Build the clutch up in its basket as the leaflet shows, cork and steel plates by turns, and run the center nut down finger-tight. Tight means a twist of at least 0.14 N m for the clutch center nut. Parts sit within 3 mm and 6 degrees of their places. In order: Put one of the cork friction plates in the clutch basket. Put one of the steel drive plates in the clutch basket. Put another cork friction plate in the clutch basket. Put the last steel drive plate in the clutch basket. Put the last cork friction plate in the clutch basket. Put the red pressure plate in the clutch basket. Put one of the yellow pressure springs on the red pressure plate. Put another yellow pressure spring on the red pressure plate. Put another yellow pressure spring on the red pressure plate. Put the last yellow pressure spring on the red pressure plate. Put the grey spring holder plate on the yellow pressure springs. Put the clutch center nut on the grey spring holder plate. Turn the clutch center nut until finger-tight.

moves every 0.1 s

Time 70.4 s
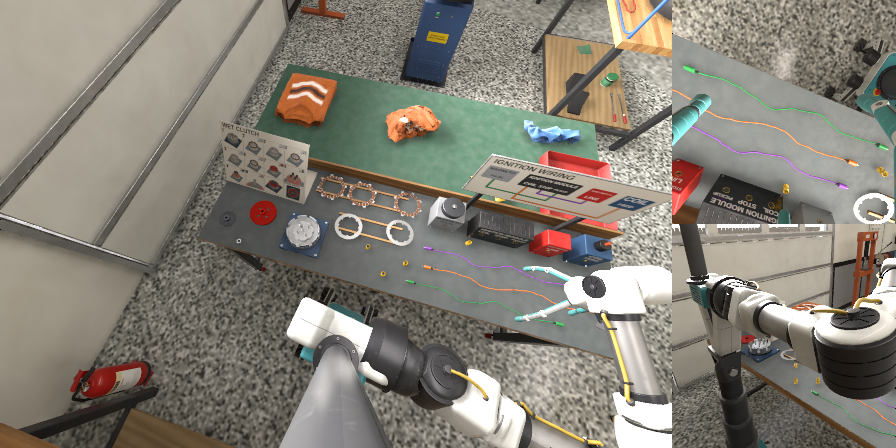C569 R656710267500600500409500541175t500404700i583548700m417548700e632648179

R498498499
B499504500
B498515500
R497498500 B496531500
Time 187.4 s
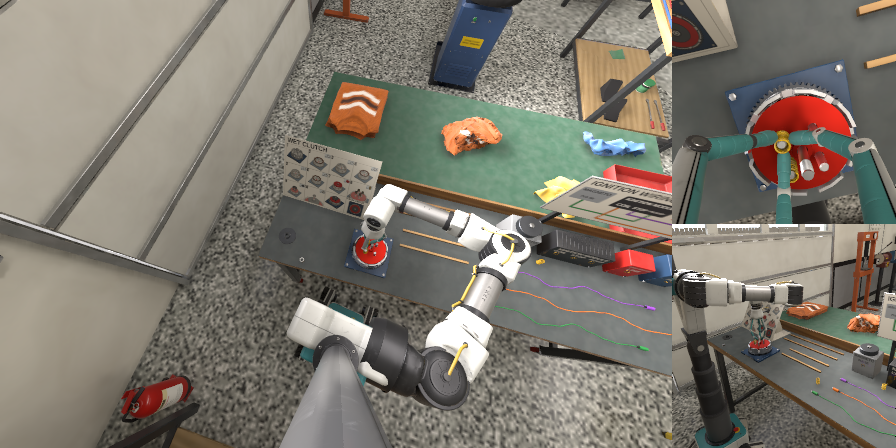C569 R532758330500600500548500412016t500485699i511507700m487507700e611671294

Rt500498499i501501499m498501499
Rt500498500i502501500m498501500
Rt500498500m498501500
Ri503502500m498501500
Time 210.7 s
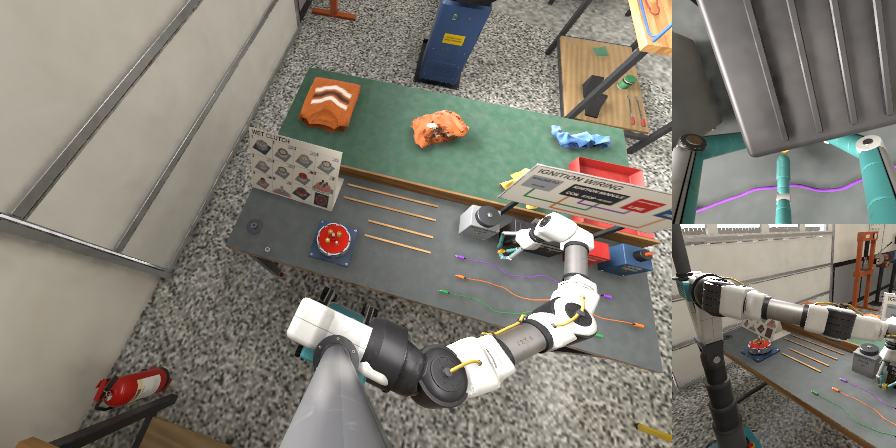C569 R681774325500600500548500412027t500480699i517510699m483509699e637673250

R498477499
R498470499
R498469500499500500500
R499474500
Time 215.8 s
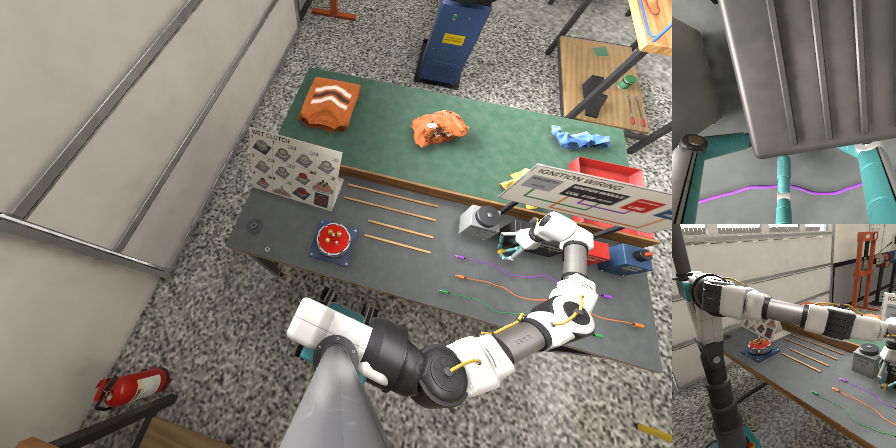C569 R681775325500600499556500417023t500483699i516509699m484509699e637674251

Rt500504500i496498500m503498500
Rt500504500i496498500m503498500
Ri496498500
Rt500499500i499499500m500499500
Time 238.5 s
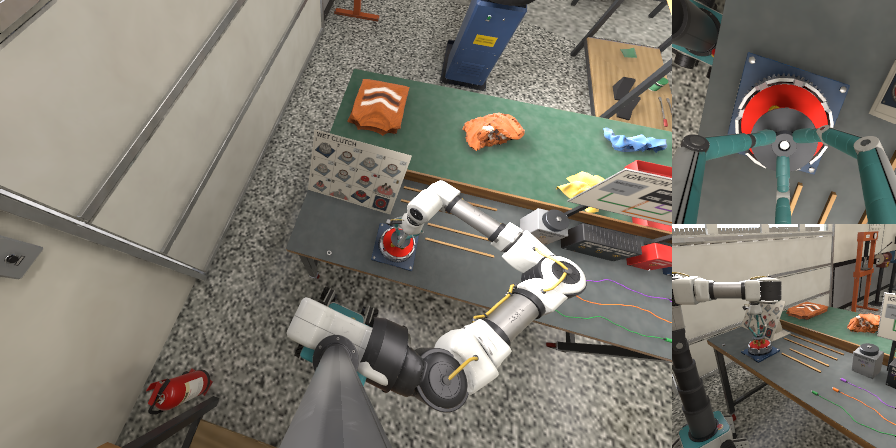C569 R565750332500600500549500587021t500484699i515509699m484508699e629661274

R499506500
R499506500
R498506500
R498506499
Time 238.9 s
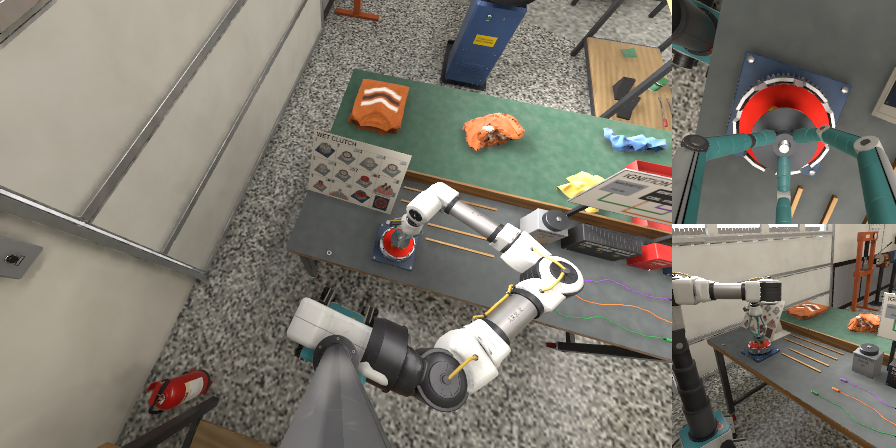C569 R565753332500600500549500587021t500484699i515508699m485508699e629662274

R498504499
hold
R499500499
hold
hold
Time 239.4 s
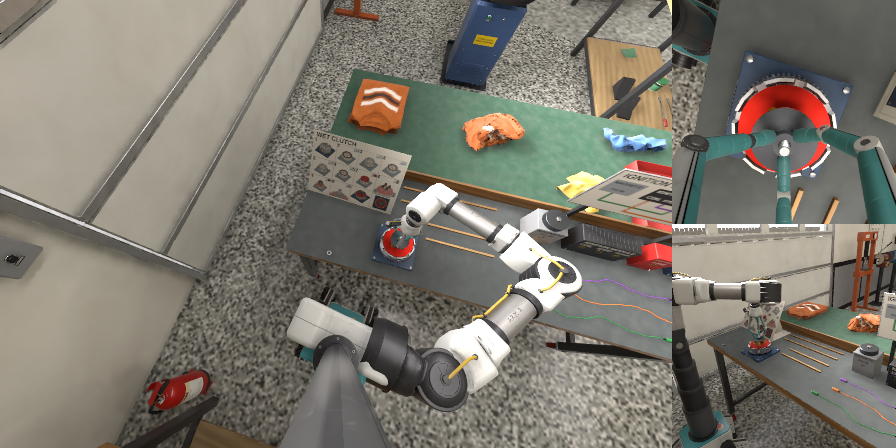C569 R565754332500600500549500587021t500484699i515508699m485508699e629663274

hold
Rt500512497i484489494m516490494
R498499499t500504499i495496498m506497498
Rt500499500i500501500m499500500
Ri501501500m499501500
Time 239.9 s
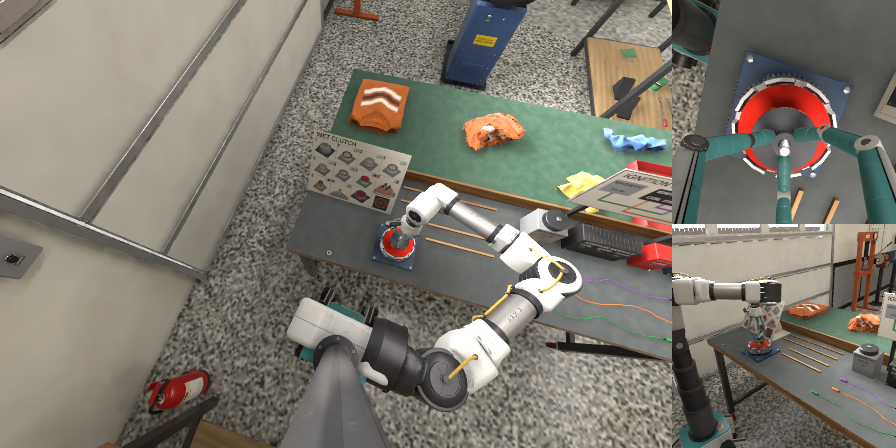C569 R565754332500600500549500587024t500482699i517509699m484509699e629663274

Rt500499500i501501500m498501500
Rt500498500i502501500m498501500
Rt500497500m498501500
R499499500i502501500
Rt500498500m499501500
Ri501501500
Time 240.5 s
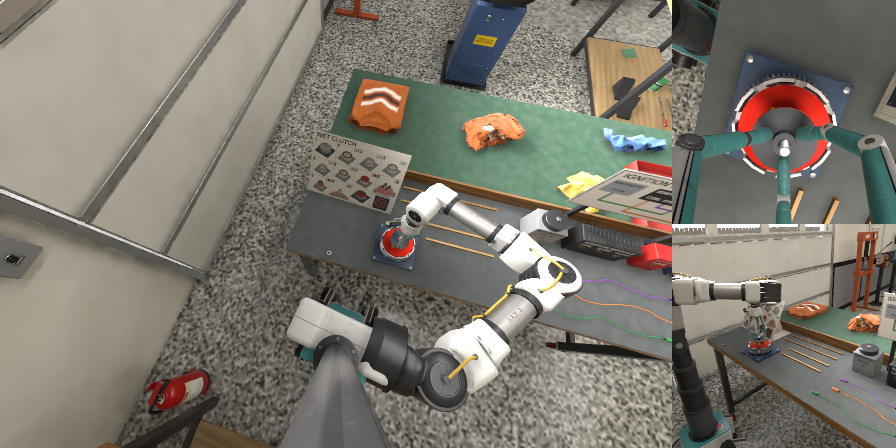C569 R565754332500600500549500587031t500478699i519511699m481511699e629663274

Rt500499500
Rt500499500
Rm499501500
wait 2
R498493499
R497487499
R492477499
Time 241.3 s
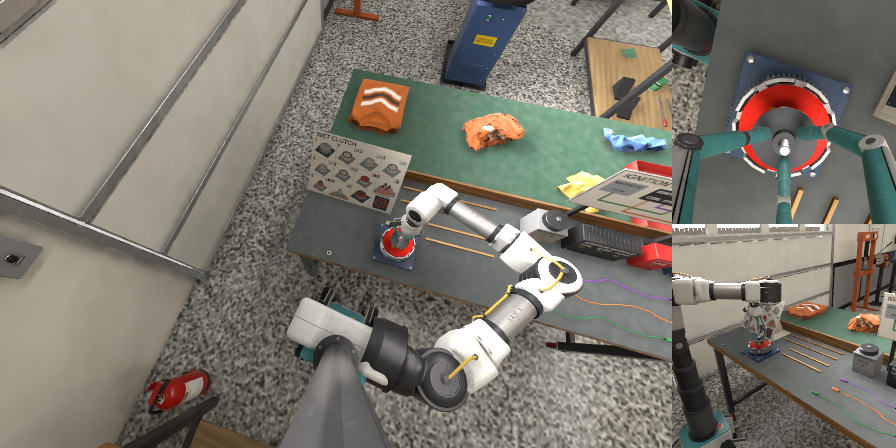C569 R565753332500600500549500587034t500477699i520511699m479512699e629662274

R485472498
R469477497e490489516
R454488495e481494527
R440502494
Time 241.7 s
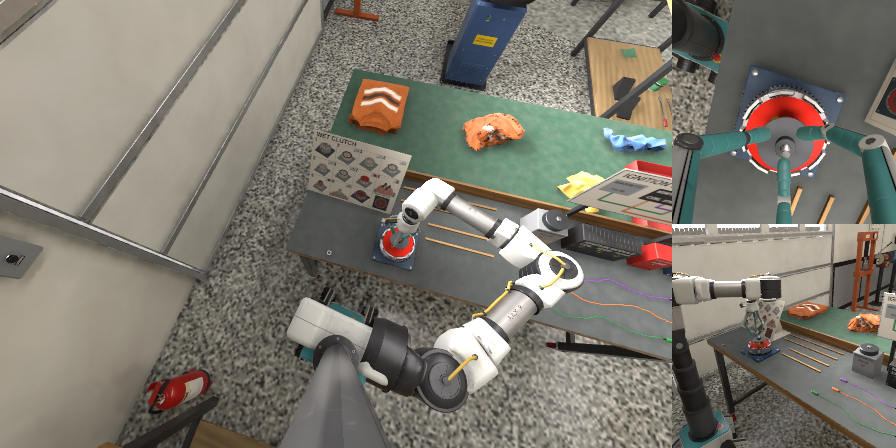C569 R558746332500600501549500587034t500477699i520511699m479512699e627659278

R433512493
R430519492
R430521492
R430523492
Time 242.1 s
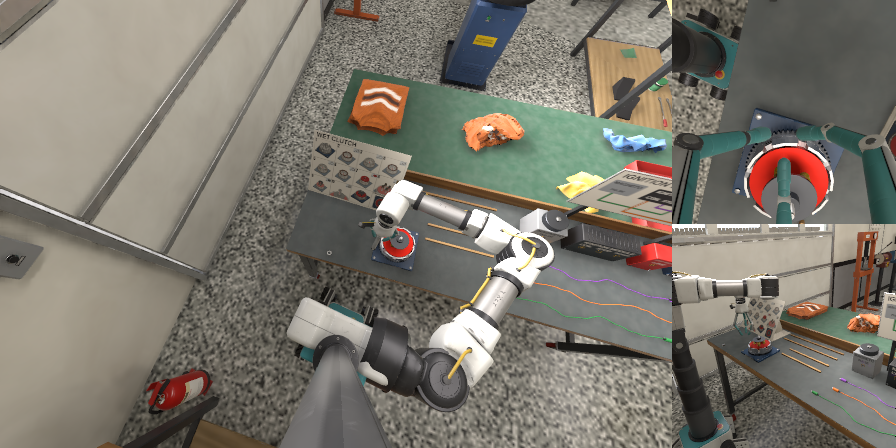C569 R538751330500600500549500587034t500477699i520511699m479512699e616663291

R429523492
R429524492500499500500
R429523491
R430523492
